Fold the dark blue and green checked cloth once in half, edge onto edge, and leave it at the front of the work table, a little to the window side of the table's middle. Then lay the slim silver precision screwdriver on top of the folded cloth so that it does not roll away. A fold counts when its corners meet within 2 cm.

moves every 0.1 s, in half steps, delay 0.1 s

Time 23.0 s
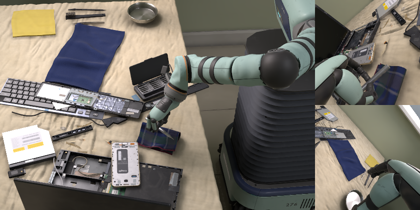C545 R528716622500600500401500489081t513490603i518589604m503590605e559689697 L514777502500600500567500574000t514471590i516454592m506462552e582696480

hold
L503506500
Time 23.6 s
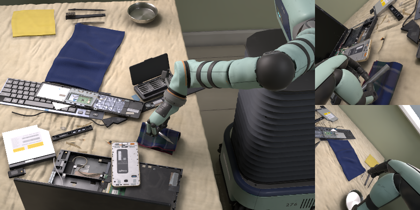C545 R528716622500600500401500489081t513490603i518589604m503590605e559689697 L514783502501600500567500574000t514471590i516454592m506462552e580698480

L503514500
L503512500
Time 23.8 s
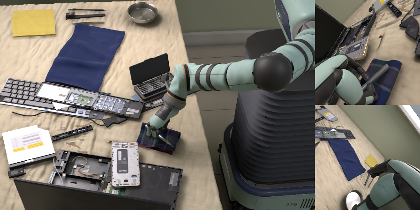C545 R528716622500600500401500489081t513490603i518589604m503590605e559689697 L514785502501600500567500574000t514471590i516454592m506462552e579699481

L503512500
L501508501
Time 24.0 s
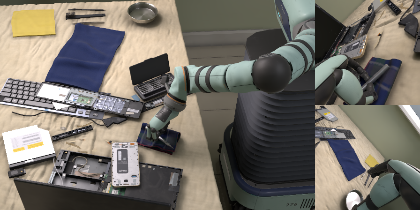C545 R528716622500600500401500489081t513490603i518589604m503590605e559689697 L514787502501600500567500574000t514471590i516454592m506462552e579700481

L501502501
hold
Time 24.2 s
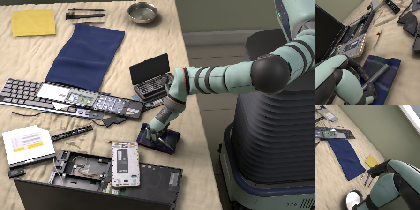C545 R528716622500600500401500489081t513490603i518589604m503590605e559689697 L514788502501600500567500574000t514471590i516454592m506462552e578701481

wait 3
L501496499
hold
